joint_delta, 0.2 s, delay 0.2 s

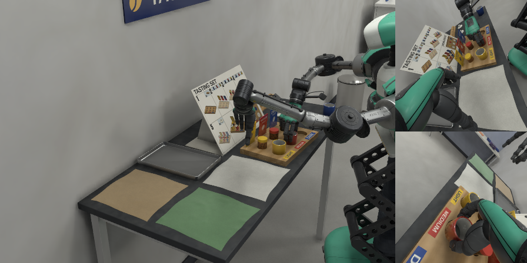R joints 84 47 -84 120 74 -54 5, 430 -10 873, 3 -1 -100, 37 93 0, 51, tips 16 13 125, 23 77 125, 6 79 125, -10 43 56, -22 42 51. L joints 91 39 -48 48 98 -107 -76, 595 307 1022, 0 0 -100, 0 100 0, 96, tips 15 12 123, 21 -106 124, 4 -106 125, -13 -107 122, -28 -104 102. Torso joints 211. Base. Camera 523 1688 1676, 16 -89 -42, -99 -17 -3

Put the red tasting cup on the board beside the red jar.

R499500500500500501500522t500489500i500514500m500512500r500499504l500499504 B500500500
